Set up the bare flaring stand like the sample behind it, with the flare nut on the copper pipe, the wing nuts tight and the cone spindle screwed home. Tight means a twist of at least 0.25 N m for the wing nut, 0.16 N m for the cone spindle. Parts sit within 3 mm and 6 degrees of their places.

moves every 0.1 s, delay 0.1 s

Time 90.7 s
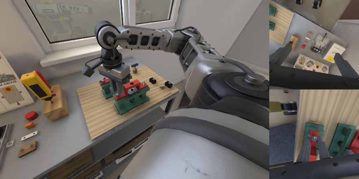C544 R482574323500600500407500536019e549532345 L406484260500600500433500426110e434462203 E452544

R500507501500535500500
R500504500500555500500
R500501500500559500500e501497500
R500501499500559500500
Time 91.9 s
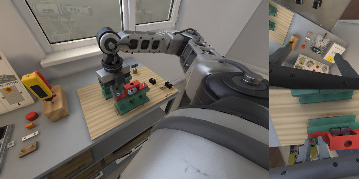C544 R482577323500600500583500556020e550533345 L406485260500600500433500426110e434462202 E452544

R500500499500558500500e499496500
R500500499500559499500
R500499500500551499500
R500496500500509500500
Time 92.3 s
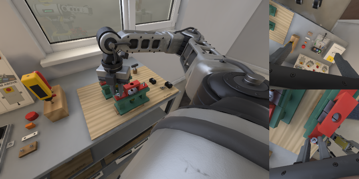C544 R482577323501600500592499461020e550532345 L406484260500600500433500426110e434462202 E452544

R500492500500465500500
R500493500500445500500
R500496500500441500500
R500498500500441500500e500498501
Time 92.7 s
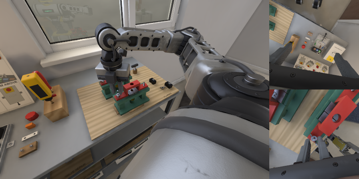C544 R482574323501600500600499510019e549532345 L406484260500600500433500426110e434462202 E452544

R500499500500442500500
R500499500499442500500
R500500500499441500500
R500500500500441500500
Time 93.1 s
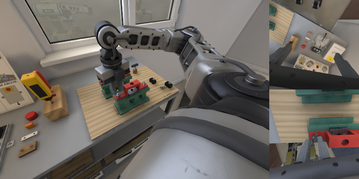C544 R482573323501600500555500584019e549532345 L406484260500600500433500426110e434462203 E452544

R500500500500442500500e500499500
R500500500499442500500
R500500500499441500500
R500501500500441500500
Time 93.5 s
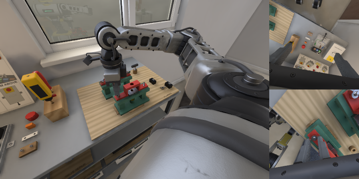C544 R482574323501600500480500598019e549532345 L406485260500600500433500426110e434462202 E452544

R499501500500442501500
R500502500499442500500
R500504500500450500500e501500500
R500507500500491500500
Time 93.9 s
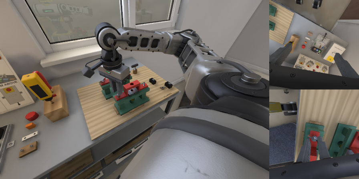C544 R482575323501600500407501537019e549533345 L406484260500600500433500426110e434462202 E452544

R501507500500535500500
R501505500500555500500
R500502500500558500500
R500501500500559500500
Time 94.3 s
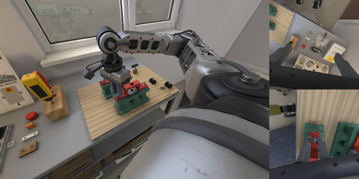C544 R482577323500600500428500569020e549534345 L406484260500600500433500426110e434462202 E452544

R501501500500559500500e501497500
R501500500500558500500
R501500500500558499500
R501500499500559499500
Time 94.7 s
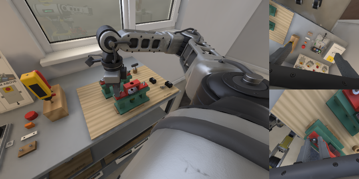C544 R482576323500600500508500600020e550532345 L406483260500600500433500426110e434462203 E452544

R500500499501559500500
R500500499500559500500e500497500
R500500499500558500500
R500500499500558500500
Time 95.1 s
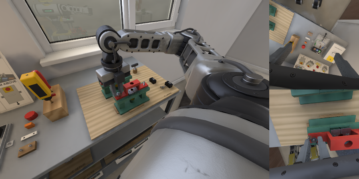C544 R482576323500600500583500556020e550532345 L406483260500600500433500426110e434462203 E452544

R500500499500559500500
R500499499500559500500
R500499499500554500500
R500500500500534500500e500497500
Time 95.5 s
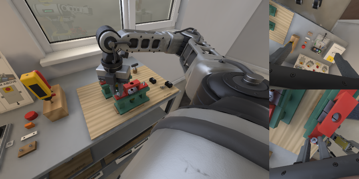C544 R482576323500600500595500470020e550532345 L406483260500600500433500426110e434462203 E452544

R500500500
hold
hold
R500496500499475500500
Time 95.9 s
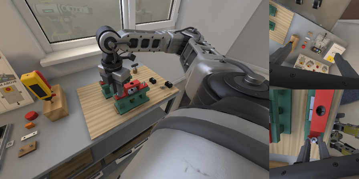C544 R482576323500600500582500443020e550532345 L406484260500600500433500426110e434462203 E452544

R500493500499451500500
R500493500500443500500
R500495500500442500500
R500498500500441500500e500498500
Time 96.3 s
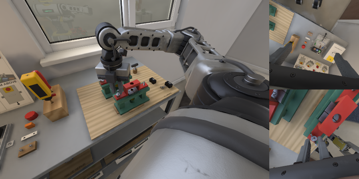C544 R482573323500600500600500510019e549532345 L406484260500600500433500426110e434462203 E452544

R500500500500441500500
R500500500500441500500
R500500500500442500500
R499500501500442500500
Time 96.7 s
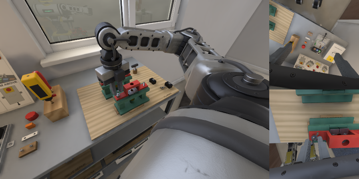C544 R482574323501600500554500584019e549533345 L406484260500600500433500426110e434462202 E452544

R500500500499441500500
R500500500499441500500e501499500
R500500500500442501500
R500500500500442501500
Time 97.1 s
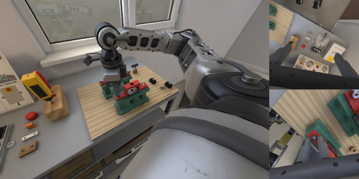C544 R482574323501600500469500595019e549533345 L406484260500600500433500426110e434462202 E452544

R500500500500442500500
R500502500500441500500
R500505500500449500500
R500507500500491500500e501500500
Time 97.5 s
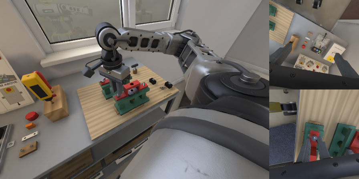C544 R482575323500600500407500536019e549535345 L406485260500600500433500426110e434462202 E452544

R500507500500536500500
R500504500500555500500
R500501500500558500500
R500500500500559500500
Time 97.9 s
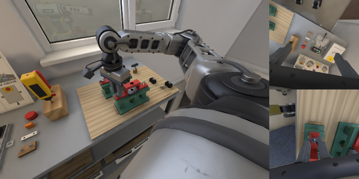C544 R482576323500600500436500576020e549534345 L406484260500600500433500426110e434462203 E452544

R500500500500559500500
R500500500500558500500e500496500
R500500499500558500500
R501500499500559500500
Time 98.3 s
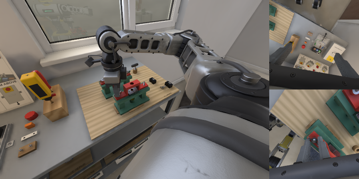C544 R482576323500600500508500600020e549533345 L406483260500600500433500426110e434462203 E452544

R501500499500559500500
R501500499500559499500
R501500499500558499500
R500500499500558500500e500497500
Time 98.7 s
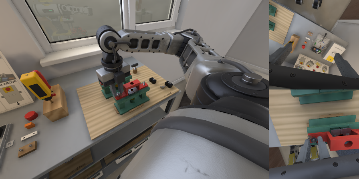C544 R482576323500600500589500546020e549533345 L406483260500600500433500426110e434462203 E452544

R500500499500559500500
R500500499500559500500
R500499499500550500500
R500496499500509500500
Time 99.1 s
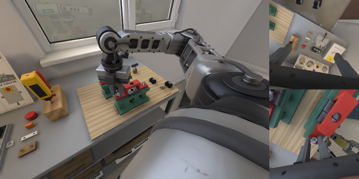C544 R482576323500600500592500461020e550533345 L406484260500600500433500426110e434462203 E452544

R500493500500465500500
R499493501500445500500
R499496501500442500500e498497500
R500499500500442500500
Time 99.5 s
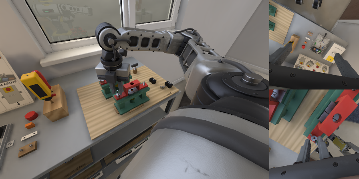C544 R482574323500600500600500510019e549532345 L406484260500600500433500426110e434462203 E452544

R501500500500441500500
R501500501500441500500
R500500501500442500500
R499499500500442500500
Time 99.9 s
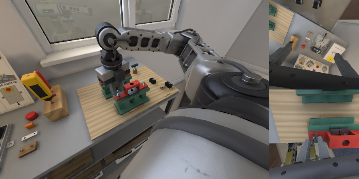C544 R482574323500600500563500577019e549533345 L406484260500600500433500426110e434462202 E452544

R499499500500441500500e498498500
R500500500500441500500
R500500500499442500500
R500500500499442500500
